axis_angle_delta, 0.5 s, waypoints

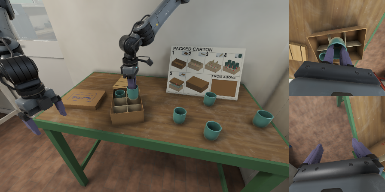R 227 -198 132, 0 0 -100, -73 69 0, 94. L 112 150 141, 0 0 -100, 86 -50 0, 23. Base. Camera 679 31 484, -78 25 -57, 32 95 -2

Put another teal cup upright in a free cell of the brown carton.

right position: 0.0 0.0 0.0
left position: 0.1 0.0 -6.8; rotation: 0.02 -0.79 0.62 0.1; gripper: 3.1
base: 0.0 0.0 0.0
